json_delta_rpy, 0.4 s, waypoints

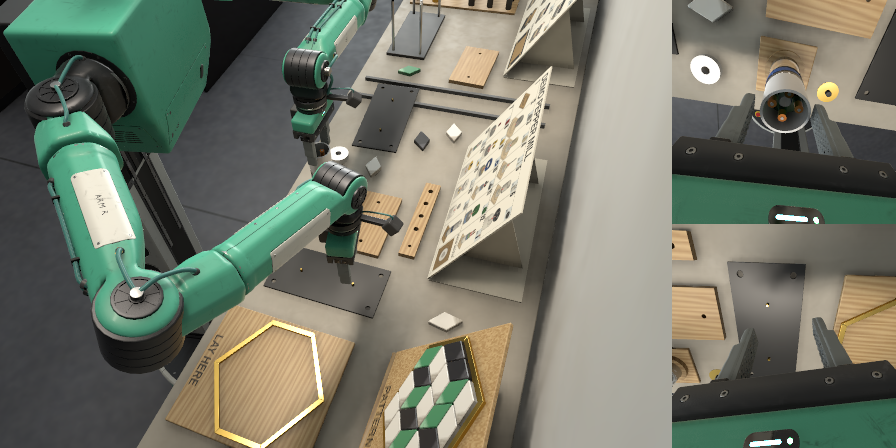R 499 -255 130, 0 0 -100, 0 -100 0, 60. L 390 19 161, 0 0 -100, -21 -98 0, 61. Base. Camera 661 -842 975, -18 62 -77, 98 17 -10

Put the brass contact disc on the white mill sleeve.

{"right": {"position": {"x": -0.2, "y": 0.2, "z": 0.1}}, "left": {"position": {"x": -18.7, "y": -30.8, "z": 38.4}, "rotation": {"roll": -0.1, "pitch": 0.0, "yaw": -7.2}, "grip": 0.29}, "base": {"forward": -0.1, "left": 0.0, "turn_left": 0.0}}
